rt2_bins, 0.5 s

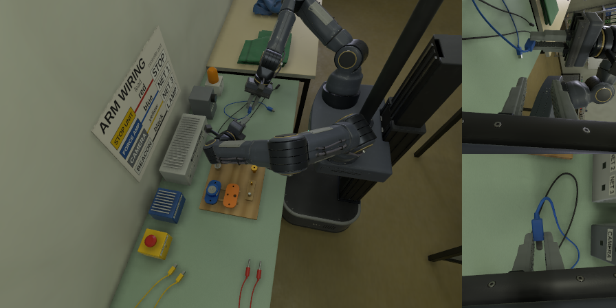R 447 0 129, 31 30 -90, 94 5 34, 13. L 445 135 176, -28 -90 -35, -35 -24 91, 32. Base. Camera 290 758 982, 19 -49 -85, -97 -22 -8

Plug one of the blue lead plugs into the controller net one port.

0 109 130 137 126 112 221 255 115 86 113 128 128 128 180 128 128 128
